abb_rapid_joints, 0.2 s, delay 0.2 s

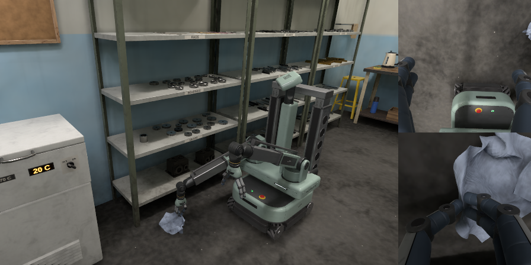R joints 16 70 249 0 -69 -8, 656 -349 84, 2 -1 -100, 99 -14 2, 0, tips 0 -10 146, 12 6 147, -12 6 147. L joints 0 114 274 0 -114 90, 683 170 603, 0 0 -100, 0 -100 0, 126, tips 0 75 145, 12 -74 147, -12 -74 147. Torso joints 52. Camera 1621 976 1442, -60 -70 -38, -77 64 2
T_ROB_R: MoveAbsJ [16.4,69.6,249.2,-0.1,-68.6,-8.5], vmax, fine, tool0;
T_ROB_R: g_MoveTo 0.0;
T_ROB_R: Set_thumb [0.0,-10.3,146.5];
T_ROB_R: Set_index [11.5,6.3,146.8];
T_ROB_R: Set_middle [-11.5,6.1,147.3];
T_ROB_L: MoveAbsJ [0.1,114.3,274.4,0.0,-114.3,89.9], vmax, fine, tool0;
T_ROB_L: g_MoveTo 126.1;
T_ROB_L: Set_thumb [0.0,75.2,145.4];
T_ROB_L: Set_index [11.5,-74.1,146.5];
T_ROB_L: Set_middle [-11.5,-74.1,146.5];
Set_torso [52.3];

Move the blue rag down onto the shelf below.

T_ROB_R: MoveAbsJ [16.1,76.3,227.6,-0.2,-74.0,-13.2], vmax, fine, tool0;
T_ROB_R: Set_thumb [0.0,8.3,137.7];
T_ROB_R: Set_index [11.5,-6.3,141.0];
T_ROB_R: Set_middle [-11.5,-8.1,140.5];
